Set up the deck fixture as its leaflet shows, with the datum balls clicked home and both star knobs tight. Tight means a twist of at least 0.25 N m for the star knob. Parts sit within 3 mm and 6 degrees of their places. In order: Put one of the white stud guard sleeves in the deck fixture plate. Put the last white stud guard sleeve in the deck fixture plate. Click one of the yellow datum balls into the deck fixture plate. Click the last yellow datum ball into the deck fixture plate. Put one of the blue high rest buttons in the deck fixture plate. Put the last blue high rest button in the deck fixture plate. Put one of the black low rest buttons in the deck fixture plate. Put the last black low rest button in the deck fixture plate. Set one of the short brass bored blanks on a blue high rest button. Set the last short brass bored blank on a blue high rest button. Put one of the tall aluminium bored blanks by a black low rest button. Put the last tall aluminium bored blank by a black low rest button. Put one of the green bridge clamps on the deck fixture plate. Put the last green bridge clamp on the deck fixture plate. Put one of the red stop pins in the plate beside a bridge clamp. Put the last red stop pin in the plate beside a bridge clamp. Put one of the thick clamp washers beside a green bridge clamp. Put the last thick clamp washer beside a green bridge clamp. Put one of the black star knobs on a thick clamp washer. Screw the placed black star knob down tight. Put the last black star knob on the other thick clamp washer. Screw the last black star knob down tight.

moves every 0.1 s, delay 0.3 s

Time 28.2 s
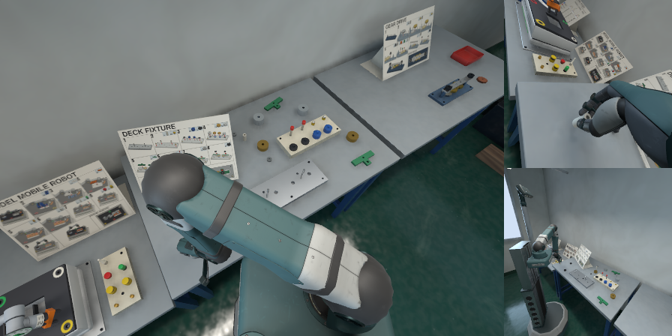C559 R446720298496600502409496542007t516537624i524556625m506561625e469582290 E502558

R521486544500513500500
R523488537500512500500
R530490525501510500500
R537492513501509500500
R542493507500509500500
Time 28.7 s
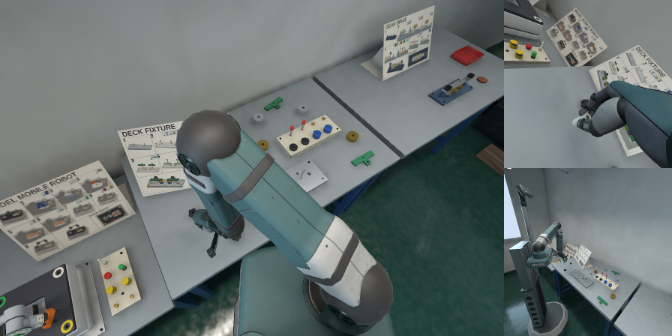C559 R457712318497600502422497562007t516536624i524556625m506560625e482573302 E502558

R544492508500510499500
R542491516500512499500
R540490526500514500500
R540489532500516500500
R540489535500516500500
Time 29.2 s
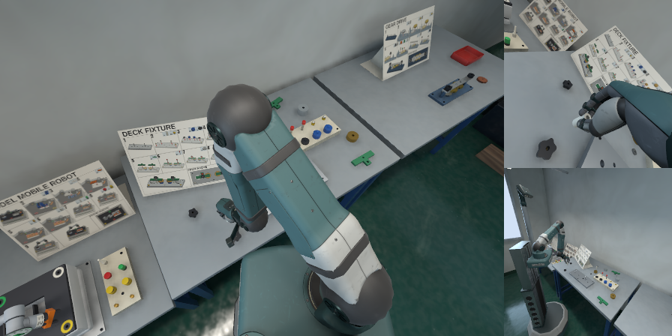C559 R478707325498600503435496576007t516536624i524556625m506560625e493568311 E502558

R541490536500516499500
R542491536500515499500
R542493536501515499500
R539496533501513500500
R530502526500510500500
